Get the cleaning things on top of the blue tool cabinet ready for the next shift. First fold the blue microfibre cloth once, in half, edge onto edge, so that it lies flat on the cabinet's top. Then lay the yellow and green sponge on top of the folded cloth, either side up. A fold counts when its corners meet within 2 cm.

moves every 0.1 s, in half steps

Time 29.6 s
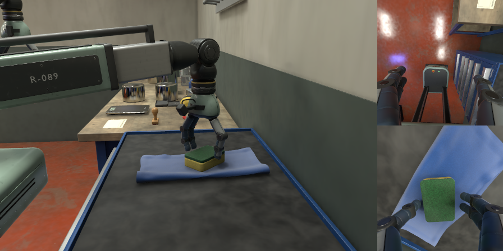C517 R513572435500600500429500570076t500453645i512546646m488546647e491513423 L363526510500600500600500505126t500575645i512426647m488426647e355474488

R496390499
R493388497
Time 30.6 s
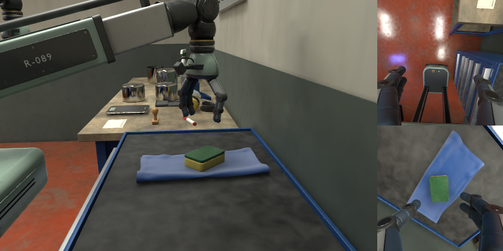C517 R512549435500600500429500570076t500453645i512546646m488546647e491495423 L363526510500600500600500505126t500575645i512426647m488426647e355474488

hold
hold
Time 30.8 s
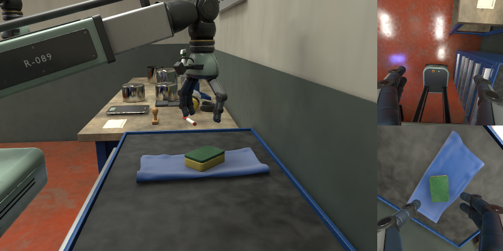C517 R512549434500600500429500570076t500453645i512546646m488546647e491495423 L363526510500600500600500505126t500575645i512426647m488426647e355474488

hold
hold
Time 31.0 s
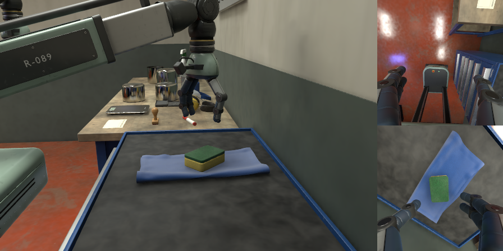C517 R512549434500600500429500570076t500453645i512546646m488546647e491495423 L363526510500600500600500505126t500575645i512426647m488426647e355474488

hold
hold
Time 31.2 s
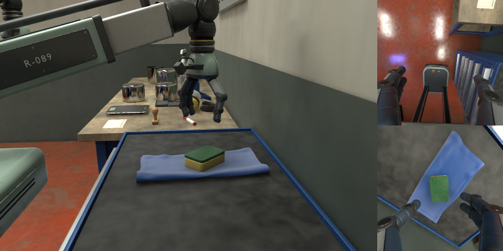C517 R512549434500600500429500570076t500453645i512546646m488546647e491495423 L363526510500600500600500505126t500575645i512426647m488426647e355474488

done
